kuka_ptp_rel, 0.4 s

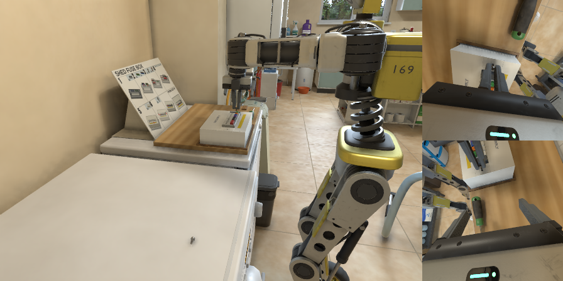R joints 75 58 -83 79 -57 77 -85, 475 -249 976, -9 64 -77, 99 15 0, 110. L joints 87 -9 -95 65 -91 84 -8, 440 -114 956, 1 0 -100, -99 -15 -1, 8. Torso joints 458. Base. Camera 100 948 1277, 36 -85 -39, -92 -39 -1

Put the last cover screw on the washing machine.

L: PTP_REL {A1 0.97, A2 0.14, A3 0.71, A4 0.43, A5 0.60, A6 0.91, A7 0.19}
L: GRIP(5.2)
